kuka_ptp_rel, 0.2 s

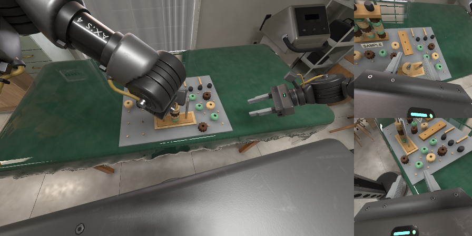R joints 100 102 -106 128 -45 24 -121, 357 -392 173, 33 69 -65, 90 -43 0, 54. L joints 118 -13 -108 123 -72 -37 22, 465 -95 228, 68 -35 -64, -46 -89 0, 54. Torso joints 680. Camera 117 -18 597, 52 -13 -84, -24 -97 0

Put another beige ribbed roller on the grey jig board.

R: PTP_REL {A1 -0.04, A2 0.19, A3 -0.03, A4 -0.12, A5 -0.01, A6 0.20, A7 -0.27}
L: PTP_REL {A1 -0.88, A2 -0.91, A3 -0.84, A4 -0.25, A5 -0.29, A6 -1.00, A7 0.75}
